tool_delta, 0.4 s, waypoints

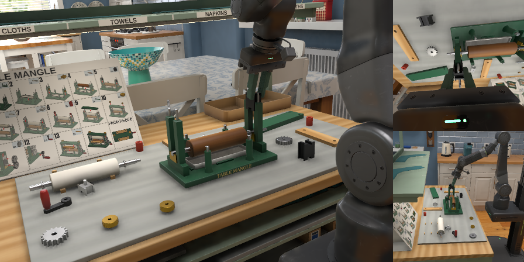R 138 220 921, -15 95 28, -88 0 -48, 22. Base. Camera 1184, -2 32 95, 100 7 0

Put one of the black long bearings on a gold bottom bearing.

R504500510500500500492 B500500500
